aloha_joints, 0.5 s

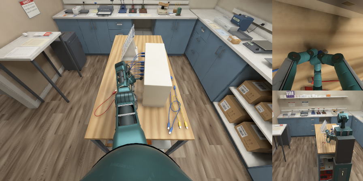R joints -9 58 39 -23 -84 -149, 619 42 19, -37 -8 -93, -84 45 29, 16, tips 0 -9 153, -9 -5 134, -25 14 153. Torso joints 677. Base. Head 0 50. Camera 107 0 667, 64 0 -77, 0 -100 0
[-0.163, 1.009, 0.674, -0.405, -1.473, -2.608, 0.11, 0.000, -0.009, 0.153, -0.009, -0.005, 0.134, -0.025, 0.014, 0.153, 0.677, 0.000, 0.000, 0.000, 0.000, 0.872]

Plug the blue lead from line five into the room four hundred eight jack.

[-0.163, 1.010, 0.674, -0.405, -1.473, -2.608, 0.07, 0.000, -0.008, 0.153, -0.009, -0.005, 0.134, -0.019, 0.011, 0.153, 0.677, 0.000, 0.000, 0.000, 0.001, 0.872]
